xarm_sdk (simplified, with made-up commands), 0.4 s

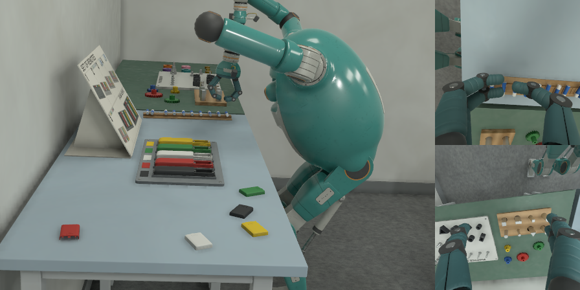R 283 -421 230, 0 0 -100, 0 100 0, 126, tips 0 -75 146, 12 74 147, -12 74 147. L 336 28 79, 12 4 -99, 97 22 13, 11, tips 0 15 129, 12 -13 130, -12 -13 130. Base. Camera 347 2093 537, 0 -96 -29, -100 -2 6
right.set_servo_cartesian([283.1, -420.7, 229.7, -179.9, 0.0, -180.0])
right.set_gripper_position(850)
right.move_thumb(0.0, -74.9, 145.6)
right.move_index(11.5, 73.6, 146.7)
right.move_middle(-11.5, 73.6, 146.7)
left.set_servo_cartesian([336.2, 27.8, 79.0, 172.6, -0.4, 102.9])
left.set_gripper_position(75)
left.move_thumb(0.0, 15.4, 128.8)
left.move_index(11.5, -13.0, 129.9)
left.move_middle(-11.5, -12.6, 129.8)
base.move(0.0, 0.0, 0.0)

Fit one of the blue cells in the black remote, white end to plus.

right.set_servo_cartesian([283.0, -420.6, 229.6, -179.9, 0.0, -180.0])
left.set_servo_cartesian([319.5, -22.0, 43.8, 172.2, 0.2, 97.1])
left.set_gripper_position(80)
left.move_thumb(0.0, 14.9, 129.7)
left.move_index(11.5, -14.3, 130.8)
left.move_middle(-11.5, -13.9, 130.5)
base.move(-0.1, 0.2, 0.0)
